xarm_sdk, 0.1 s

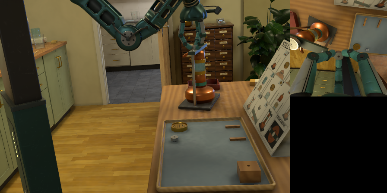R 491 -197 274, 1 0 -100, -87 -50 -1, 20, tips 0 -18 152, 16 9 152, -15 9 152. Base. Camera -284 -1184 484, 46 83 -30, 86 -50 -9
arm.set_servo_cartesian([491.2, -197.2, 274.2, -179.6, 0.0, -60.2])
arm.set_gripper_position(112)
arm.move_thumb(0.0, -18.3, 151.8)
arm.move_index(15.7, 9.1, 152.3)
arm.move_middle(-15.4, 8.9, 151.8)
base.move(0.0, 0.0, 0.0)

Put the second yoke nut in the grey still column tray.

arm.set_servo_cartesian([458.3, -228.1, 251.5, -179.8, 0.2, -63.4])
arm.set_gripper_position(28)
arm.move_thumb(0.0, -7.2, 146.7)
arm.move_index(-0.1, -0.8, 143.4)
arm.move_middle(-0.9, 0.9, 143.8)
